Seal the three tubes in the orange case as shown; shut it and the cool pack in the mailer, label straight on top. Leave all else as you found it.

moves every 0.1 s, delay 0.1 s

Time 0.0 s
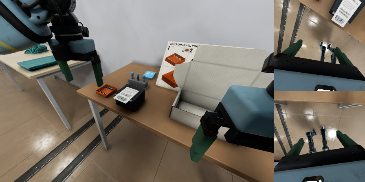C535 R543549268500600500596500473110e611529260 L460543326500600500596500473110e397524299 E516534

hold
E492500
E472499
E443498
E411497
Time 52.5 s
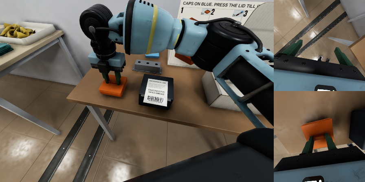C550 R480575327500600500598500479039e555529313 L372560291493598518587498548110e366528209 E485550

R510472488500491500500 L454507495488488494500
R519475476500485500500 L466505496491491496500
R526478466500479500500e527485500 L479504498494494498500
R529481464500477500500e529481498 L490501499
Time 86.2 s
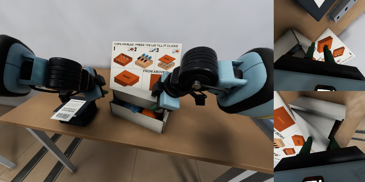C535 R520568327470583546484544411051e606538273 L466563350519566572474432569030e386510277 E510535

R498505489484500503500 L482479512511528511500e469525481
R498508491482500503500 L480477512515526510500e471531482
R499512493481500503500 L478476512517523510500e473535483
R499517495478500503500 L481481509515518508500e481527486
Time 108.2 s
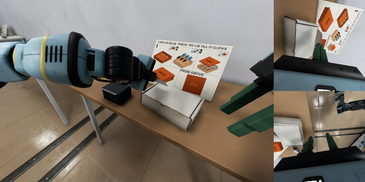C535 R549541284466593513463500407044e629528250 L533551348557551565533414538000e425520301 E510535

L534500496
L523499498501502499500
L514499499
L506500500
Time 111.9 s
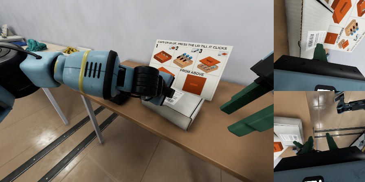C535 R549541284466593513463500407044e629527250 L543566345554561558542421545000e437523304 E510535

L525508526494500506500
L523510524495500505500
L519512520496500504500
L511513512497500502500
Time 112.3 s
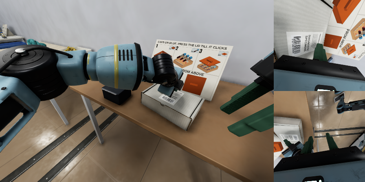C535 R549541284466593513463500407044e629527250 L553571356549571551548429552000e453526303 E510535

L504514504499500501500
L500509501
L499502500
L497495497
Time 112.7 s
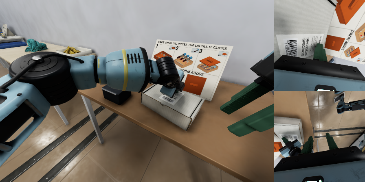C535 R549541284466593513463500407044e629527250 L554573357549571551548429551000e455529304 E510535

L493488493
L487489486
L483499482e479489500
L487510487
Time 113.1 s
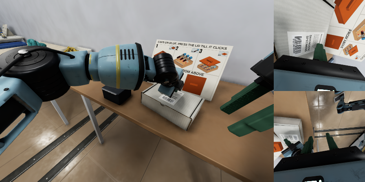C535 R549541284465593513463500407044e630527250 L548571351548571552548429551000e448524304 E510535

L495513495
L500511499
L500502499
L497495497
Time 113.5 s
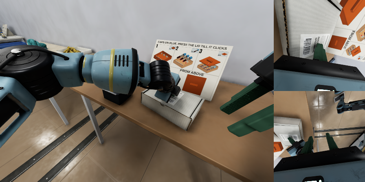C535 R549541284465593513463500407044e629527250 L547574350549571552548429551000e446525304 E510535

L494488493
L487489487
L483499482
L487509487
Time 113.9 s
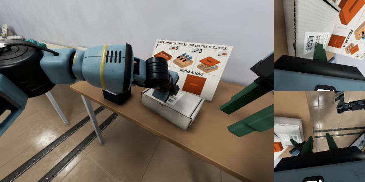C535 R549541284465593513463500407044e629527250 L542571344548571551548429552000e440522304 E510535

L494514495
L499511499
hold
hold
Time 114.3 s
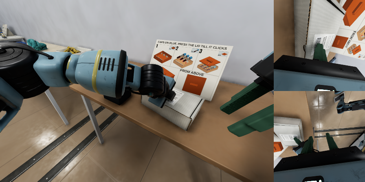C535 R549541284465593513463500407044e629527250 L541574343549571552548429551000e439524304 E510535

L500491500
L498480501
L489472509e491484495
L477472517500500500514
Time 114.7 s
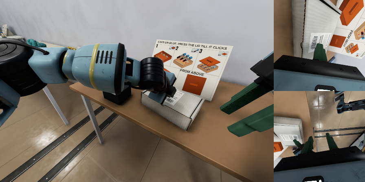C535 R549541284465593513463500407044e629527250 L537565346548571552549429552000e436520303 E510535

L467473524
L461476527500500500531
L462478527
L466481525500500500527
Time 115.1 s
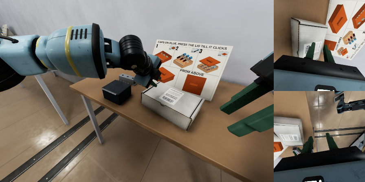C535 R549541284465593513463500407044e630527250 L523556356548571551548429551037e424518301 E510535

L472485521
L478489516500500500515
L486492510
L491495506500500500504
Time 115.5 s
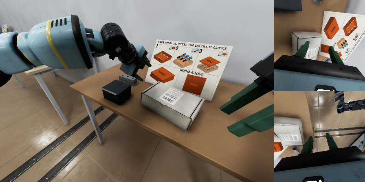C535 R549541284465593513463500407044e630527250 L513550363549571551548429551071e418519299 E510535

L496498503
hold
hold
hold
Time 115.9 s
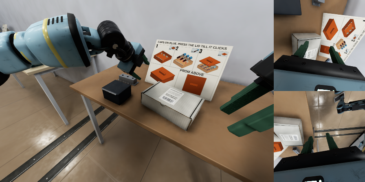C535 R549541284465593513463500407044e629527250 L512550364549571551549429551070e417519299 E510535

hold
hold
hold
hold
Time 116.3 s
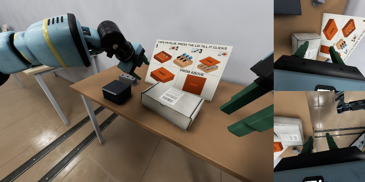C535 R549541284466593513463500407044e629527250 L512550364549571551549429551070e417519299 E510535

hold
hold
hold
hold
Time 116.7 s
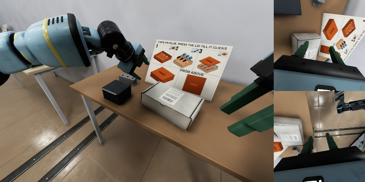C535 R549541284466593513463500407044e629527250 L512550364549571551549429551070e417519299 E510535

done
